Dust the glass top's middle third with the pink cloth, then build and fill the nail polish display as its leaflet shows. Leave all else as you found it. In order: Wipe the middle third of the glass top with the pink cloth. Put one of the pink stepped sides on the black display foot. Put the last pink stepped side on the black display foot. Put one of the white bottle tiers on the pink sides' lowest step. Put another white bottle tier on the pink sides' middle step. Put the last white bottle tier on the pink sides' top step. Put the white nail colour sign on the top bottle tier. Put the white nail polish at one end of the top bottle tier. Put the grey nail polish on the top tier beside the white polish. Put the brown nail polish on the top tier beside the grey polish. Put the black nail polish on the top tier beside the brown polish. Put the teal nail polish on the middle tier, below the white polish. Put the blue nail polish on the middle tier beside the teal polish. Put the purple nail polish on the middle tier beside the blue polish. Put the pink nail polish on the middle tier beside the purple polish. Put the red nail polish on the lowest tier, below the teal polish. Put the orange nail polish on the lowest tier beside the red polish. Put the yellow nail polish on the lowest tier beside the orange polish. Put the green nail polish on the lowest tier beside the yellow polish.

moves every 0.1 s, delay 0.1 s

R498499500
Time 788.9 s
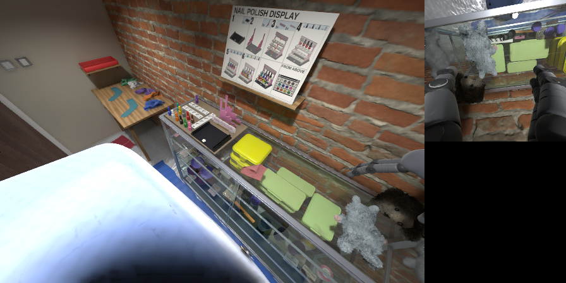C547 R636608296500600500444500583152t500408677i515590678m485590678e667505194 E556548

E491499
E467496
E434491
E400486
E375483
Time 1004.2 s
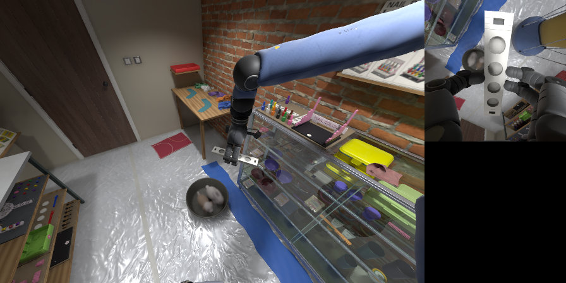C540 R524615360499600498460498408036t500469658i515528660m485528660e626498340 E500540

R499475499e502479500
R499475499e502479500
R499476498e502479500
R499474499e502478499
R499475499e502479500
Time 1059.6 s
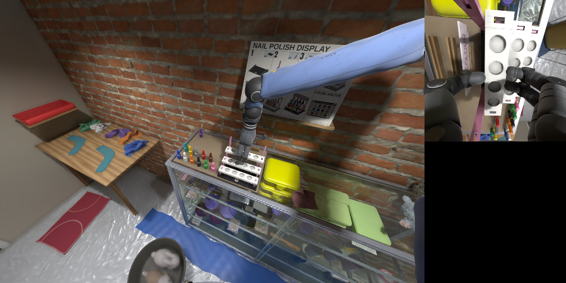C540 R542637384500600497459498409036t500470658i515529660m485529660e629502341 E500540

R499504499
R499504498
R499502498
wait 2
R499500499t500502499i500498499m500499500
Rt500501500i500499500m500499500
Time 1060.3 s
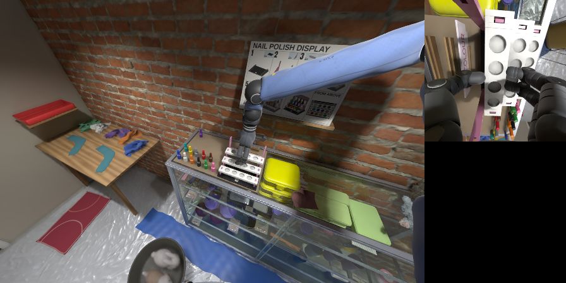C540 R543639384500600498459498409036t500470658i515529660m485529659e629504342 E500540

Rt500498500i500502500m500501500
Rt500497500i500503500m500503500
Rt500496501i500504500m500504500
Rt500495501i500505501m500505502
R498499498t500496502
hold
R498496498i500501501
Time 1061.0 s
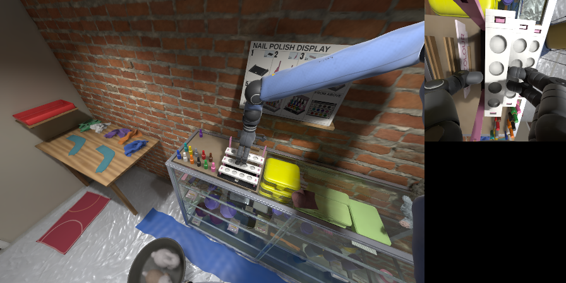C540 R542640384500600498459498409048t500464660i515535661m485535661e628504342 E500540

R499490499
R499484499
R499478499e501488493
R498476499
R498479499
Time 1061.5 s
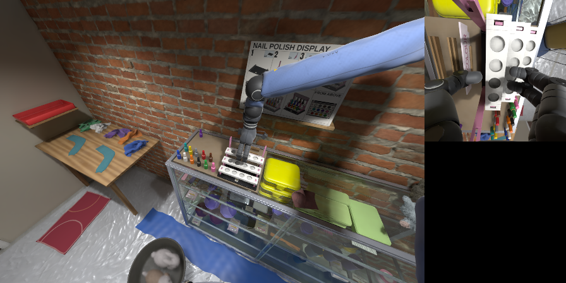C540 R543633384500600498459498409049t500463660i515535661m485535661e629499339 E500540

R499485499
R499493499
hold
hold
hold
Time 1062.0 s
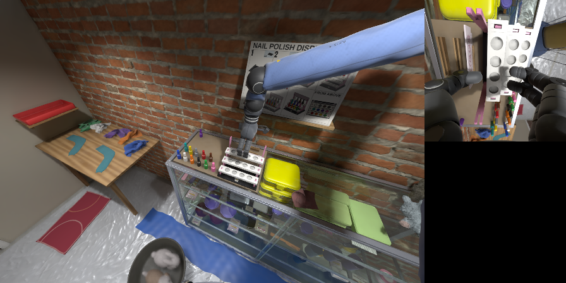C540 R543628384500600498459498409049t500463660i515535661m485535661e629497338 E500540

Rt500498502i500502502m500503502
Rt500486511i500514511m500515511
Rt500472517i500534517m500534517
Rt500454514i500544514m500544514
Rt500460506i500539506m500539506
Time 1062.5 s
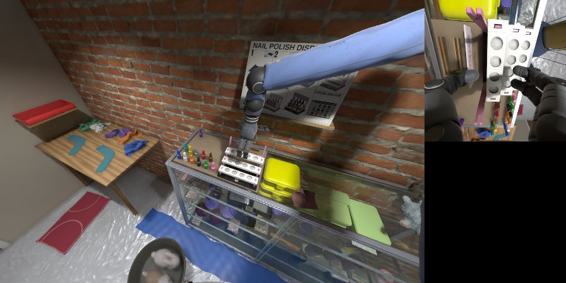C540 R543628384500600498459498409092t500444675i515559676m485559676e629497338 E500540

Rm500522500
Rt500489498i500510499m500510499
hold
hold
Rt500512500i500491500m500491500
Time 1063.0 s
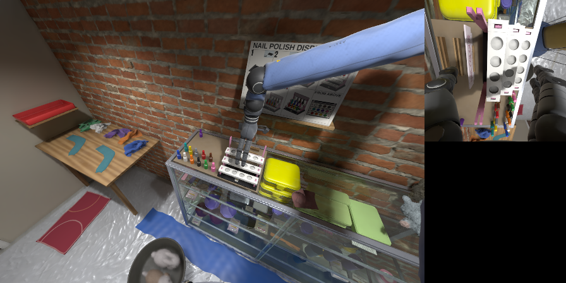C540 R543628384500600498459498409152t500408677i515591678m485591678e629497338 E500540

Ri500488500m500488500
Rt500511500i500489500m500489500
Rt500508499i500490499m500490499
Rt500506500i500489500m500489500
Rt500506500i500489500m500489500
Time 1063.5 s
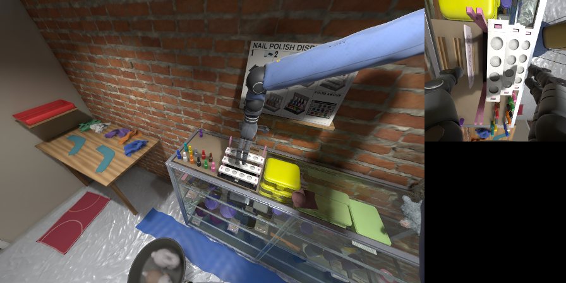C540 R543628384500600498459498409128t500424677i515575678m485575678e629497338 E500540

Rt500506500i500489500m500488500
Rt500506500i500489500m500489500
Rt500507500i500489500m500489500
Rt500507500i500489500m500488500
Rt500508500i500489500m500488500
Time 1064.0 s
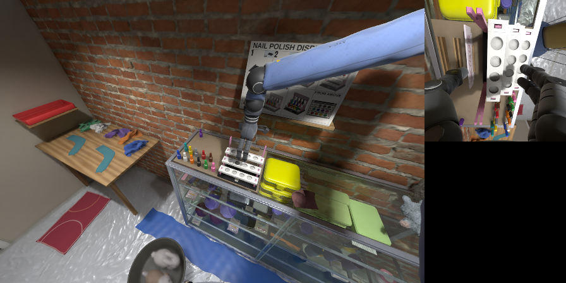C540 R543628384500600498459498409102t500433677i515558678m485558678e629497338 E500540

Rt500509500i500488500m500488500
Rt500509500i500488500m500488500
Rt500509500i500488500m500488500
Rt500509500i500488500m500488500
Rt500510500i500495500m500495500
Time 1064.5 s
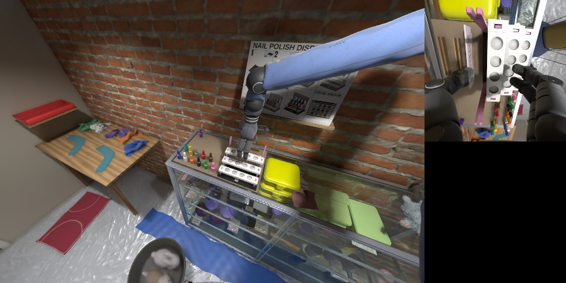C540 R543628384500600498459498409068t500448677i515539678m485538678e629497338 E500540

Rt500511500i500494500m500494500
Rt500512500i500496500
Rt500512500
Rt500507499i500493499m500494499
Ri500499500m500499500
